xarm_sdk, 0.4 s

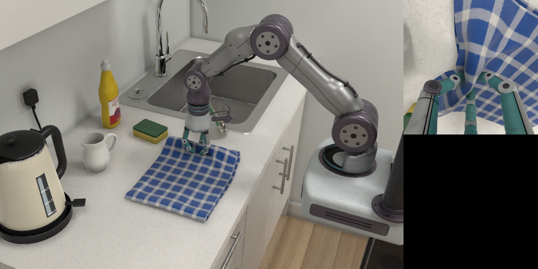R 466 24 32, -1 0 -100, -3 100 0, 19, tips 0 -17 123, 14 8 124, -14 8 123. Camera 38 1003 781, 33 -77 -55, -92 -40 1
arm.set_servo_cartesian([465.7, 24.2, 32.1, -179.9, -0.7, -178.1])
arm.set_gripper_position(138)
arm.move_thumb(0.0, -16.6, 123.5)
arm.move_index(14.3, 8.2, 123.5)
arm.move_middle(-13.9, 8.0, 123.0)

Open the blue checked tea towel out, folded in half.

arm.set_servo_cartesian([465.3, 24.3, 34.0, -179.9, -0.7, -178.1])
arm.set_gripper_position(149)
arm.move_thumb(0.0, -20.6, 123.5)
arm.move_index(14.9, 8.3, 123.6)
arm.move_middle(-13.7, 8.1, 123.0)
